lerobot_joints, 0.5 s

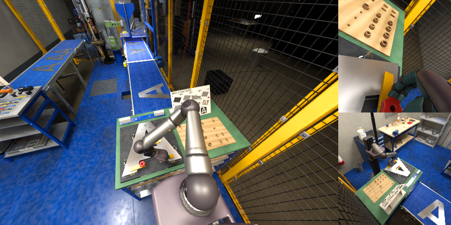R joints 17 81 60 115 98 -94 19, 342 86 92, 1 0 -100, -25 -97 -1, 33, tips 16 21 124, 24 70 125, 5 69 125, -10 43 56, -22 42 51. Torso joints 860. Base. Camera 20 131 896, 66 -20 -72, -29 -96 0
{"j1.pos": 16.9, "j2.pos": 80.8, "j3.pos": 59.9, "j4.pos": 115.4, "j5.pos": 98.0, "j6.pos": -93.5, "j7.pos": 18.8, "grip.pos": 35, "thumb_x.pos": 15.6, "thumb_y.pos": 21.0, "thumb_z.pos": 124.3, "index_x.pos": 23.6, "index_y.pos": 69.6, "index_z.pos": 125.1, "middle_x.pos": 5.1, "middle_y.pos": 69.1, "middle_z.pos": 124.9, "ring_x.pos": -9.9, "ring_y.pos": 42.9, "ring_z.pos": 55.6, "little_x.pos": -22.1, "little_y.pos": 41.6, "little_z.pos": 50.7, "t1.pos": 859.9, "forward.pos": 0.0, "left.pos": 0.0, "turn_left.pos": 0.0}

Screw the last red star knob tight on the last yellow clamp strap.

{"j1.pos": 33.8, "j2.pos": 84.9, "j3.pos": 64.8, "j4.pos": 105.5, "j5.pos": 122.7, "j6.pos": -81.3, "j7.pos": 57.8, "grip.pos": 19, "thumb_x.pos": 20.3, "thumb_y.pos": 57.6, "thumb_z.pos": 111.3, "index_x.pos": 21.5, "index_y.pos": 52.9, "index_z.pos": 120.0, "middle_x.pos": 5.2, "middle_y.pos": 54.9, "middle_z.pos": 119.6, "ring_x.pos": -10.0, "ring_y.pos": 43.1, "ring_z.pos": 55.3, "little_x.pos": -21.5, "little_y.pos": 41.7, "little_z.pos": 51.4, "t1.pos": 855.5, "forward.pos": -0.1, "left.pos": -0.1, "turn_left.pos": 0.0}
